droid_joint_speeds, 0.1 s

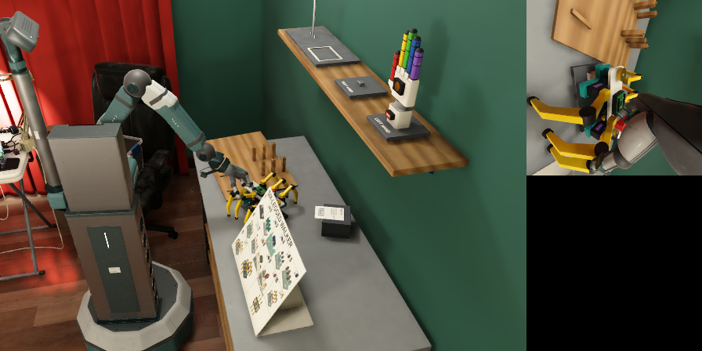R joints 103 28 118 -17 -75, -97 -571 132, -68 -39 -62, 62 -75 -22, 51, tips 16 2 125, 15 90 126, 7 45 63. Torso joints 602. Base. Camera -1552 -529 1258, 81 -6 -58, -7 -100 0

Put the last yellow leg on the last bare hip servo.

[0.00, 0.00, 0.00, 0.00, 0.00, 0.63, 0.000, 0.000, 0.000, 0.000, 0.000, 0.000, 0.000, 0.000, 0.000, 0.000, 0.000, 0.000, 0.00]
